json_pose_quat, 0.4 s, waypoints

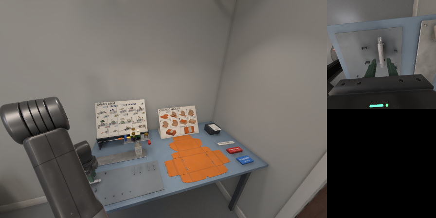R 524 -2 55, 0 0 -100, 91 -42 1, 30. Camera -96 -58 707, 71 -58 -40, -63 -78 0
{"arm": {"position": [0.524, -0.002, 0.055], "rotation": [0.002, 0.842, 0.540, 0.001], "gripper": 0.030}}

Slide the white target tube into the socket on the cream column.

{"arm": {"position": [0.524, -0.001, 0.020]}}
